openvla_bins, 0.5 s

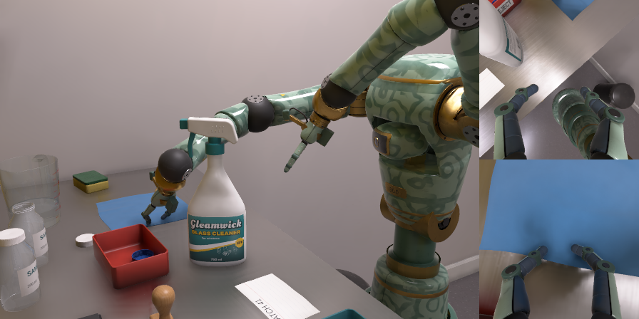R -186 132 950, -34 70 63, 76 -19 63, 25, tips 0 -18 96, 0 18 97. L 101 8 845, -47 79 40, 31 -28 91, 46, tips 0 29 97, 0 -28 96. Camera 405, -1 -96 -28

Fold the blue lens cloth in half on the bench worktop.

128 128 128 128 128 129 30 128 130 128 128 126 128 128 128 128 128 128 128 143 128 128 128 128 128 128
